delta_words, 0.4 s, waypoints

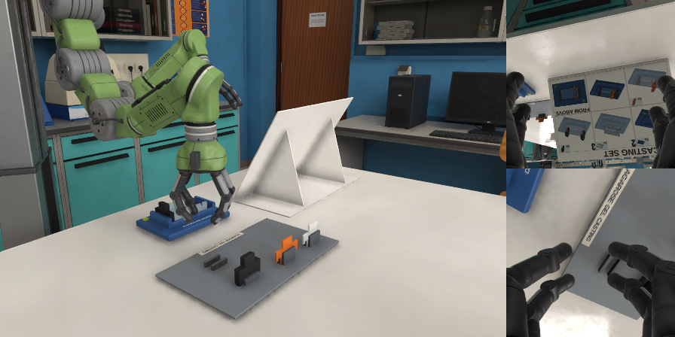R -98 301 731, 0 100 0, 99 0 -15, 35, tips 19 -26 146, 18 25 146, -18 26 146, -18 -26 146. L -117 168 1349, 37 85 -38, 78 -7 62, 126, tips 18 74 147, 18 -74 147, -18 -74 147, -18 74 147. Base. Camera 1297, 0 28 96, 100 0 0

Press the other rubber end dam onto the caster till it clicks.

R right 73 down 4 near 80 cw 28 open 1i500500500m500501500r500500500 L right 0 B500500500
